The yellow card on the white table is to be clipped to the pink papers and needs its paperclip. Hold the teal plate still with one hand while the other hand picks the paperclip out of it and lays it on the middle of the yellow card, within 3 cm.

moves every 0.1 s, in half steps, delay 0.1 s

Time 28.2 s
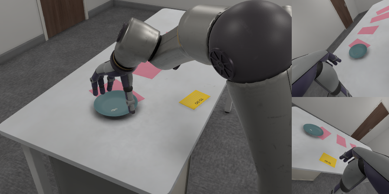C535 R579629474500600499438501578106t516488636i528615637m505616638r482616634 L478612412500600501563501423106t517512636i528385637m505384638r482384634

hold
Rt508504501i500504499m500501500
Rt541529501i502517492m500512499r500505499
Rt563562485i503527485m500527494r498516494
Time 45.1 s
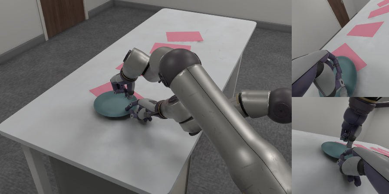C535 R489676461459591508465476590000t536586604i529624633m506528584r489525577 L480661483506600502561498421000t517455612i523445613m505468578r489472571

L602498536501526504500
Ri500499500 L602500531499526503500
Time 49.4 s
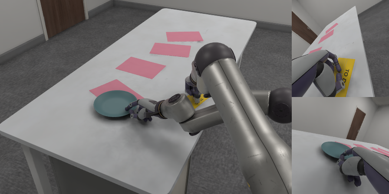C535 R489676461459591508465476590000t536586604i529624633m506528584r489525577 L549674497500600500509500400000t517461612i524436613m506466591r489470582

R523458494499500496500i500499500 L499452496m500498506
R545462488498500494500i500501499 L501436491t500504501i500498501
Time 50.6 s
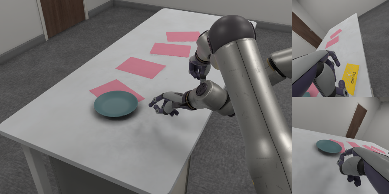C535 R513664452465594504463483591000t536586604i529624633m505528584r489525577 L550647488500600500509500400021t517478616i526418615m505463599r489470588

hold
hold
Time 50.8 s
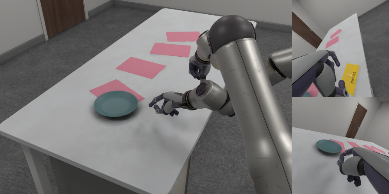C535 R513664452466594504463483591000t536586604i529624633m505528584r489525577 L550647488500600500509500400021t517478616i526418615m505463599r489470588

hold
hold
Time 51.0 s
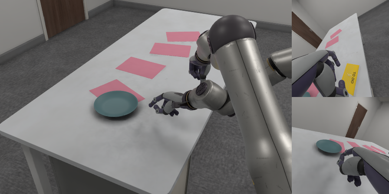C535 R513664452466594504463483591000t536586604i529624633m506528584r489525577 L550647488500600500509500400021t517478616i526418615m506463599r489470588

hold
hold
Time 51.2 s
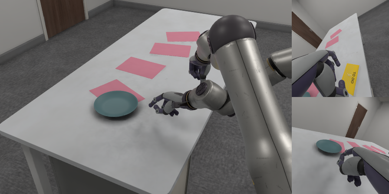C535 R513664452466594504463483591000t536586604i529624633m506528584r489525577 L550647488500600500509500400021t517478616i526418615m506463599r489470588

hold
hold
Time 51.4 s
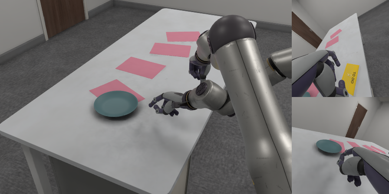C535 R513664452466594504463483591000t536586604i529624633m506528584r489525577 L550647488500600500509500400021t517478616i526418615m505463599r489470588

done
